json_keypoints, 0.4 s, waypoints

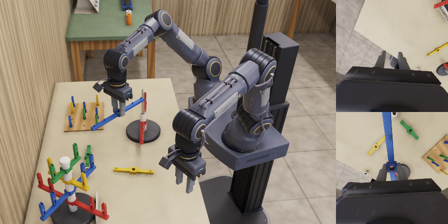R 538 -19 245, 0 0 -100, 47 -88 0, 27. L 468 438 271, 0 0 -100, 31 -95 0, 34. Base. Camera 818 1098 1071, -32 -74 -59, -92 38 3
{"right": {"points": [537.8, -18.9, 365.4, 526.6, 2.3, 245.4, 548.8, -39.6, 245.3]}, "left": {"points": [467.9, 438.7, 391.1, 476.3, 412.9, 271.2, 459.4, 464.1, 271.1]}, "base": [0.0, 0.0, 0.000]}

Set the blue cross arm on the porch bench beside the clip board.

{"right": {"points": [531.9, -173.8, 363.4, 524.3, -166.7, 243.4, 538.9, -180.3, 243.3]}, "left": {"points": [467.5, 438.5, 391.3, 476.0, 412.7, 271.4, 459.2, 464.0, 271.3]}}
